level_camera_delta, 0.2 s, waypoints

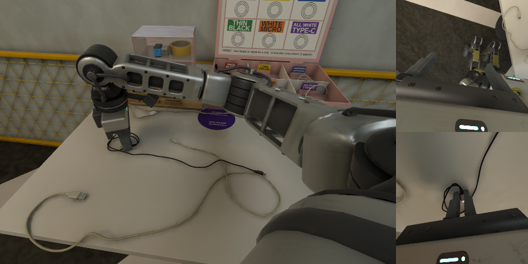R -184 352 345, 0 100 1, 30 1 -95, 10. L -377 -47 -146, 0 100 0, 77 0 64, 110. Base. Head -40 42. Camera 364, 0 67 74, 100 0 0

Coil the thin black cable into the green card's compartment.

R500501499500501500490 L500500500 B500500500
